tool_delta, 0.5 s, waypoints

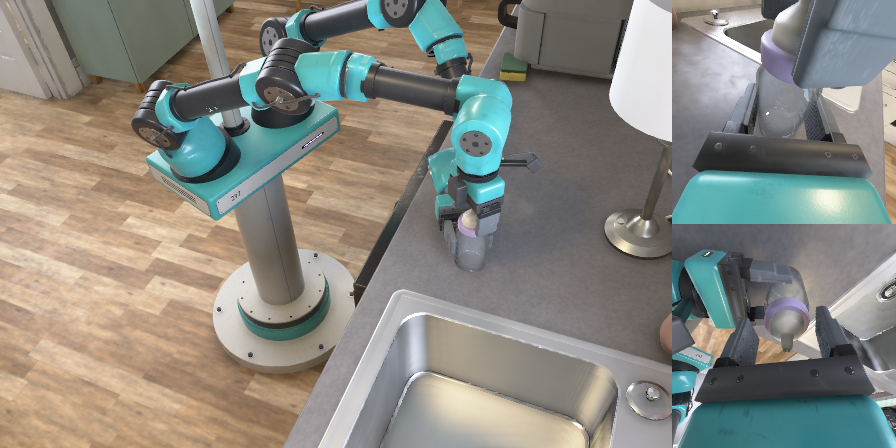R 169 809 813, 0 100 0, 37 0 -93, 71. L 167 886 819, 8 10 -99, -100 0 -8, 57. Camera 939, -7 70 71, 99 10 0

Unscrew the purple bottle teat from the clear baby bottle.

R500499514499500499500 L499500500500500500492
